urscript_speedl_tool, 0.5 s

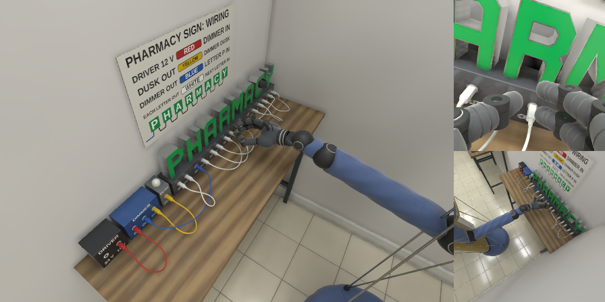R 60 691 782, -80 29 53, 48 -23 85, 13, tips 0 -19 177, 15 17 178, -15 17 178. Base. Camera 1608, 1 72 69, 100 -1 0

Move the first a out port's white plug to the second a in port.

speedl(in_tool([0.008, -0.120, 0.018, 0.07, 0.01, 0.14]), a=5)
rq_move(234)
set_thumb([0.000, 0.000, 0.000])
set_index([0.000, 0.000, 0.000])
set_middle([0.000, 0.000, 0.000])
set_base([0.000, 0.000, 0.000])
